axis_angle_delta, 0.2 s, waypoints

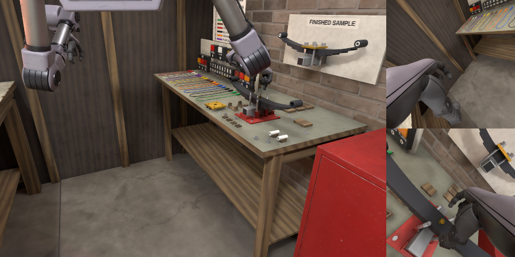R 395 -558 1005, -11 -3 -99, 46 -89 -2, 45, tips 15 6 122, 24 87 123, 5 44 74, -11 40 66, -27 37 59. L 441 300 1143, 0 0 -100, -100 1 0, 38, tips 15 -10 115, 24 -82 117, 5 -43 74, -11 -40 66, -27 -38 59. Base. Camera -801 -149 1353, 91 -6 -41, -7 -100 -1

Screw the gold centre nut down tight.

right position: 0.1 -0.1 0.0; rotation: 0.09 -0.07 0.99 20.0; gripper: 3.7; thumb: 0.0 0.5 -0.8; index: 0.0 -0.7 -1.0; middle: 0.0 0.0 0.0; ring: 0.0 0.0 0.0; little: 0.0 0.0 0.0
left position: 0.0 0.0 0.0; rotation: 0.84 -0.50 0.21 0.1; gripper: 3.8; thumb: 0.0 0.0 0.0; index: 0.0 0.0 0.0; middle: 0.0 0.0 0.0; ring: 0.0 0.0 0.0; little: 0.0 0.0 0.0
base: 0.0 0.0 0.0
